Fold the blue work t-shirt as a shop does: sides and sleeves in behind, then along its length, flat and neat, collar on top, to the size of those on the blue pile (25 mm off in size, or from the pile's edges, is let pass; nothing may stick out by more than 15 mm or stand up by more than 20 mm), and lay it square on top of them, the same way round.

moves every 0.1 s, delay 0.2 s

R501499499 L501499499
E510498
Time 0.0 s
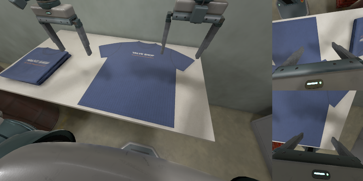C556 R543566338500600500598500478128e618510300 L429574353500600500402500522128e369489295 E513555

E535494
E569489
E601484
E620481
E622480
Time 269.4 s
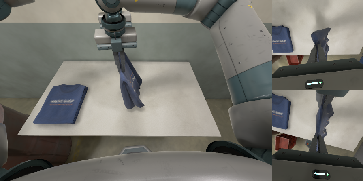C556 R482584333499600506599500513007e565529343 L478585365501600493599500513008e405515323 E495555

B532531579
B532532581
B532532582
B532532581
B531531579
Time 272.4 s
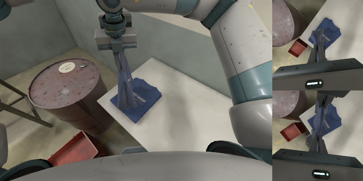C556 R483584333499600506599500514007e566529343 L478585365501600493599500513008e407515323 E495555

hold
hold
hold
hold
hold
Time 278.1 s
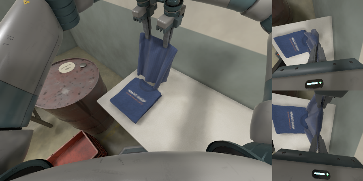C556 R542583381514596522570474567007e608527330 L519583404522596514568474569007e445523330 E495555

R516500517502496497500 L513501513503496498500
R513501514502496498500 L511502511503496498500
R510501512502497498500 L508502509
R509502509 L507502507502497499500
R507503507502499499500 L505503505502498499500
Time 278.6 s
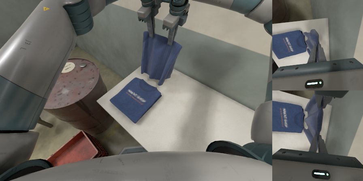C556 R549584389516595526565470570007e611528328 L525584410524595518562470572007e454526330 E495555

R506504506502499499500 L504504504
R504505505 L503505503502499499500
R502506503501499499500 L502506502
R501504502
hold
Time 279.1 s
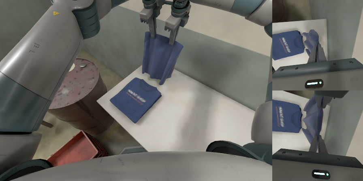C556 R552586392516595528563468571007e613530328 L527586413525595521560468573007e459528330 E495555

hold
hold
hold
hold
hold
R497499499 L496499497
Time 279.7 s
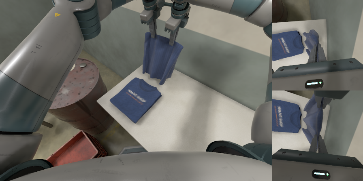C556 R553587393517594528563468571007e613531328 L528587413525594521560468573007e459529330 E495555

hold
L496498497
R497498498
hold
hold
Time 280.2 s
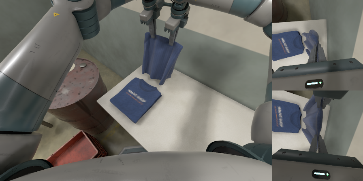C556 R552587393517594528563468571007e613531328 L527587413525594521560468573007e458529330 E495555

hold
hold
hold
hold
hold
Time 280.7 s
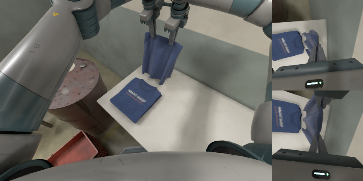C556 R552587393517594528563468571007e612530328 L527587413525594521560468573007e458529330 E495555

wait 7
Le509499499
hold
Le510495498
R499499498 L498499497500500500500
R497501496497500501500 L495501496498500502500
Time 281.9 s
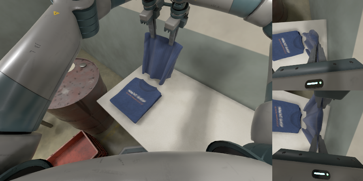C556 R552587393517594528563468571007e612530328 L527587413525594521560468573007e459528330 E495555

R496504493495500503500 L493503494496500505500
R494505492493499504500 L492506492495500506500
R494506491492499504500 L492506490495500507500
R494506491493499504500 L492506490495500507500
R493506490493500504500 L491505489495500506500
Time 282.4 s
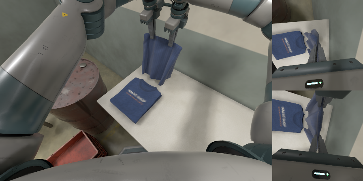C556 R551588392514596524563473573007e612531329 L526589412521596517561473574007e464528329 E495555

R493505491494500503500 L491506489496500506500
R493504491494500503500 L491505489496500505500
R493504492495500503500 L492505489497500505500
R494504492496500503500 L492505488497500504500
R495504493497500502500 L494505487498501504500
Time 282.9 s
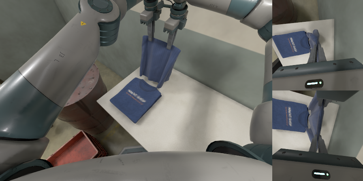C556 R549591389509598515564483575007e612533329 L523591410513598511563483576007e474532327 E495555

R496503493497500502500 L494504487498501503500
R495502494e498500503 L494503489e504507501
R496501495498500501500 L492502491499499502500e503508501
R496501495498500501500 L492502491498499502500e504510499
R496501494498500501500 L492502491e503507500
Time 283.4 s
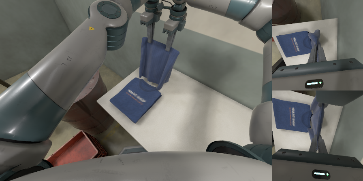C556 R547593387506599510565488575007e612534330 L522593408509599508565488575007e479535325 E495555

Le503505499
R497500496 L494501493
hold
hold
hold
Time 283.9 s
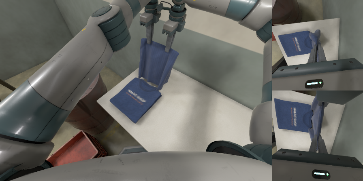C556 R546594385505599509565490576007e611534330 L521594407508600506564490576007e480537325 E495555

hold
hold
hold
hold
hold
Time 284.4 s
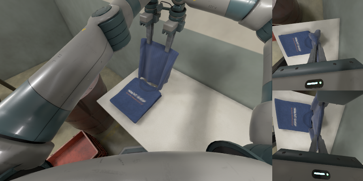C556 R546594385505599509565490576007e611534330 L521594407507600506564491576007e480537325 E495555

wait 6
R497502496 L495502492500500500500e484508508
R495505493499500501500 L493505490e468514514
R492508491 L490509487499500501500e460519515
R491508490 L488510486e463519513
R490508489 L488510485e468517510
R490509487 L489509485
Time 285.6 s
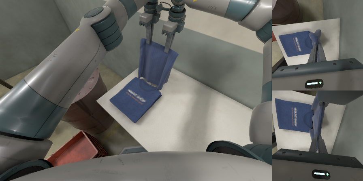C556 R545595384504600508565491576007e611535330 L520594406507600506564491576007e471540329 E495555

R490509486 L489509483
R488508486 L488508483500500499500
R487508485501499499500 L486508483501500499500
R485508483 L484509482501500498500
R484508482502500498500 L484509481502500498500
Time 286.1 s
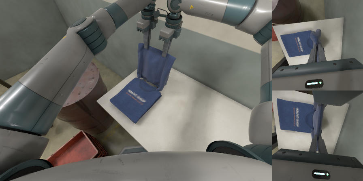C556 R542599380504600508565491576007e611537330 L516599401506600506564491576007e456547333 E495555

R485508481502500498500 L484508481502500497500
R485509482503500497500 L485508481502500497500
R485509481503500497500 L485508481502500497500
R485509482503500497500 L485510481502500497500
R485509483503500497500 L485510482503500497500
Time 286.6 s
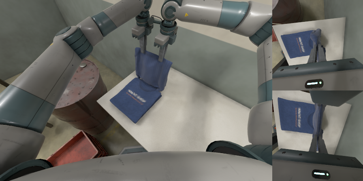C556 R537603374507599511564488576007e610538331 L511603395509599509564487576007e441554334 E495555

R486510484503500498500 L485511483
R486511484503500498500 L486511484502500497500
R487512484503500498500 L487511485502500497500
R488513484502500497500 L488512485503500497500
R488514485502500497500 L488513485503500498500
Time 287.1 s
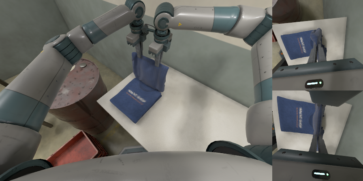C556 R531607368510598515564482575007e606539334 L505607388512598513563482575007e428561333 E495555

R489514486503500497500 L488514485503500498500
R488514486503500497500 L489515486503500497500
R490513488503500498500 L490514487503500497500
R492510490502500498500 L492510490
hold
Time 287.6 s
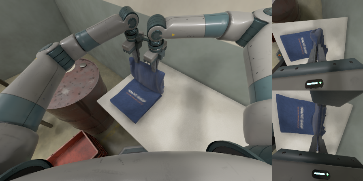C556 R527613362514597519563477574007e601541336 L501613383516597517563477574007e418568331 E495555

hold
hold
hold
hold
hold
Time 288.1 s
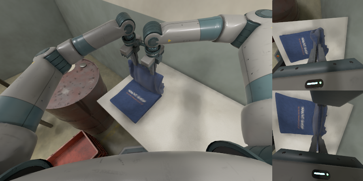C556 R525616360516597520563474573007e599543337 L499616381518597519562474574007e415571330 E495555

hold
L500499499
L500499500
hold
hold
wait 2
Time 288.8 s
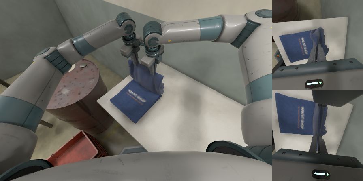C556 R525616360516597520563474574007e599543337 L499616381517597519562474574007e415571330 E495555

hold
R495505493502500499500 L495505493501500499500
R491512488503500498500 L491512488502500498500
R486518483504500497500 L486518483503500497500
R484519482504500497500 L484519482504500497500
R484520482504500497500 L483520481504500497500
R485520481503500497500 L485520481504500497500e473517486
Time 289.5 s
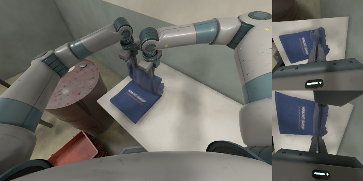C556 R523620357517596523562471573007e595544339 L497620378519596521562472573007e411574328 E495555

R485520482503500497500 L486521481503500497500
R485520481503500497500 L486520482503500496500
R485521481504500497500 L485520482503500496500
R485521481504500497500 L485520482503500496500
R485520482504500497500 L485520481504500497500
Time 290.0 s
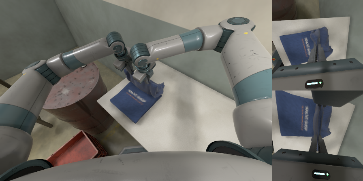C556 R517628350521594527561465571007e586549342 L491628372523594526560465572007e400581322 E495555

R486520482504500497500 L485520481504500497500
R486520482504500497500e467513504 L486521481504500497500
R486521482504500497500e464506504 L486521482503500497500
R485521482504500497500e461500504 L485521482503500497500
R485521482504500497500e461502503 L485522482504500497500
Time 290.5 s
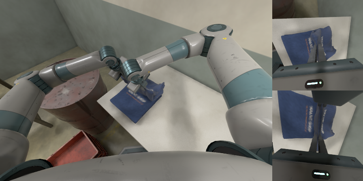C556 R511637344525591532560459569007e575556344 L486637365527591530558459570007e390589315 E495555

R486521482504500497500 L486521482504500497500
R486521481503500497500 L486521482504500497500
R487522481503500496500e462512499 L487521482504500496500
R486521482504500497500e458505498 L486521482504500496500
R486521482504500497500e459506497 L486521482504500496500
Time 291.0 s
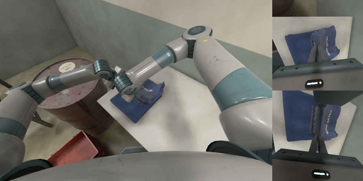C556 R506645337529588537558453567007e560558345 L480645358531588535557453568007e381595306 E495555

R486520482504500497500 L486520482504500497500
R487520482504500497500 L487520482504500497500
R488519483504500497500 L487520483504500497500
R488519484504500497500 L488519483504500497500
R488518484503500497500 L488519484504500497500
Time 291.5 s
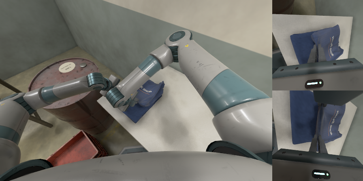C556 R500654331533585542555447564007e545562344 L474653352535585540554447565007e373601295 E495555

R489518484503500497500 L488518484504500497500
R489517485503500497500 L489517484503500497500
R489517485503500498500 L489516485503500497500
R490516486504500498500 L490515486503500497500
R490516486503500498500 L490515486503500498500
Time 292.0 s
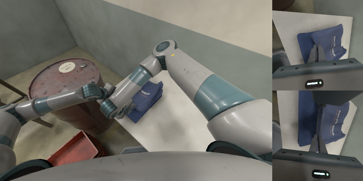C556 R495661325537581545553441561007e533570341 L470661346539581544552441562007e366605284 E495555

R490514486503500498500 L491515486503500498500
R491514486503500497500 L490514487503500498500
R492513487503500498500 L491513488503500498500
R494509491 L494509491
R497505494 L497505494
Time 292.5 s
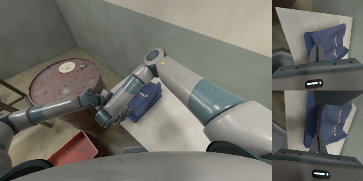C556 R491667320540578549551437559007e523577336 L465667341542578547550437560007e362608274 E495555

hold
hold
hold
hold
hold
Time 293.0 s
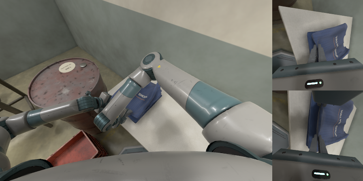C556 R490669318540577550551436558007e520580334 L464669340542577548549436559007e360608270 E495555

hold
R502499500
R503500500 L502499499
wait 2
L502499499
hold
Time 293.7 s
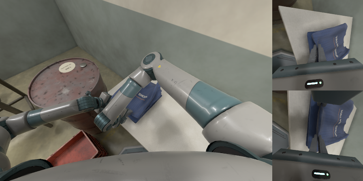C556 R490670319540577550551436558007e520580334 L464669340542577548549436559007e360608270 E495555

hold
R499501496502500498500 L499501497502500498500
R497503494504500497500 L497503495504500497500
R495505492505500496500 L495505492505500496500
R495505492505500496500 L494505491505500496500
R495504492504500496500 L495504492504500496500
R496503494504500496500 L496504493504500497500
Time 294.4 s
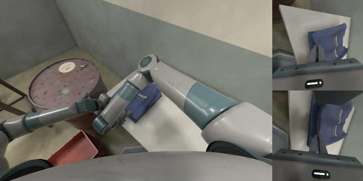C556 R489671317543574552549433556007e517581332 L463671338544574551547433557007e359609267 E495555

R496503494503500497500 L497503494504500497500
R497503494503500497500 L497503494
R498502494503500498500 L497502495503500497500
R498502495503500498500 L497502495503500498500
hold
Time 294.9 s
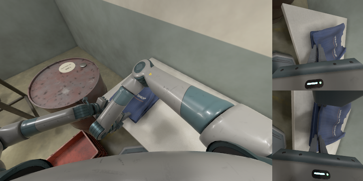C556 R487672315546569556545427552008e511585328 L462672336548569554544428553008e357610260 E495555

hold
hold
hold
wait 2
R500500498500500500511 L500499499500499500511
R500499498500500500529 L500499498499499500529
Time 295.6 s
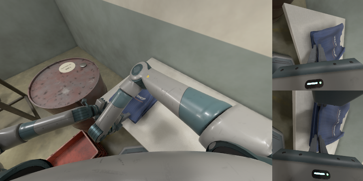C556 R487673315547567558544425550008e508586326 L461673336549567556543426551008e356610257 E495555

R498500496499500501500 L499497497
R498496496500500501514 L498496496500500500514
R496494493 L496494493
R494492490500500500506 L494492490500500500505
R490489486499500501500 L491488486499500501500
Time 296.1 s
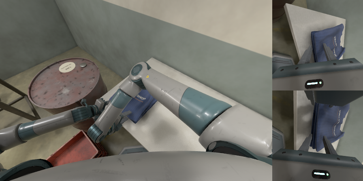C556 R486672314547567557544426550051e508586326 L460672335549567556542426552051e356610256 E495555

R487485483498500502500 L487485484498500502500
R488478482496500504500e498493501 L486478485496501503500
R492471483494500507500e506485509 L487471488493501505500
R498462487491500510500e513466519 L490461494488500508500
R503455492488500513500e522448528 L494454499484500510500
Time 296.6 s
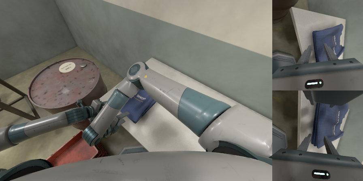C556 R482668309546569556545427552057e505585325 L456668330548569555543427553056e352605254 E495555

R508449498486499515500e532433533 L499449505482501512500
R511448502486499515500e542434533 L502448508482502512500
R510460502489500511500 L504460507487502509500
R507476501 L503476503492501506500
hold
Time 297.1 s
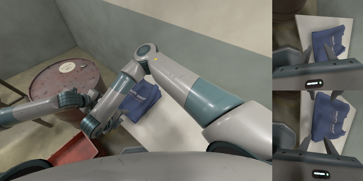C556 R483652306532583545556445562057e514566335 L453652331539583540551444565056e351593269 E495555

L500496498
R500499498500500500500
hold
R503499500
R507498504500503501500 L502499500
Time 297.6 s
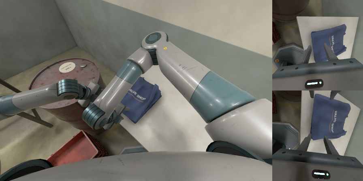C556 R484646307528587540559452565057e520560338 L454646331535587534554452569056e353589276 E495555

R511497507500507502500e511487505
R515497511500511503500e515478507
R518496514500513504500
R520496517500515504500
R522496519500516504500
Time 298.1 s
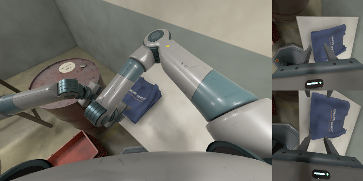C556 R486645308529588538563453562057e522557339 L454646331535588534555452569056e353590276 E495555

R523496521500517505500
R524496522500518505500
R525496523500520505500
R526496525500521505500
R527497526501522506500
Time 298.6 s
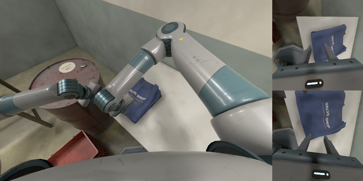C556 R494644316531590532577457546057e536553343 L454646331535588534555452569056e353590276 E495555

R528498527501522506500
R528498528500522506500
R528499529500523506500
R528499529500523506500
R528500530501524506500
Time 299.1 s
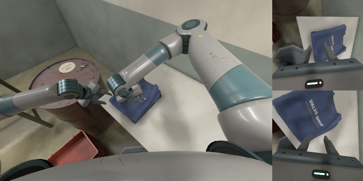C556 R504643327532592522590463521057e554552346 L453646331535587534555452569056e352589276 E495555

R528500530501524506500
R528501530500524507503
R527502530500523507500
R527502530500523506500
R526503530501523506500
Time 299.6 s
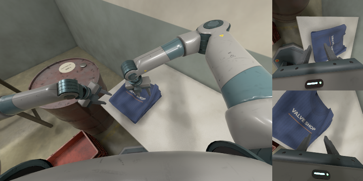C556 R514643339530595512595471491060e574553345 L453646331535587534555452569056e352589276 E495555

R525503530501523506500
R524504529501522506500
R523505529500521506500
R523506527500521506500
R521507526500520505500
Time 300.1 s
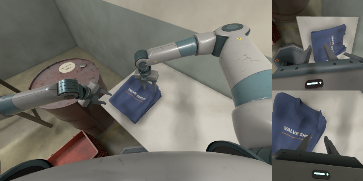C556 R524645351524597504590479461060e589554342 L453646331535588534555452569056e352589276 E495555

R520508525501518505500
R518509523501514504500
R516510522501509503500
R514511519
R512512517
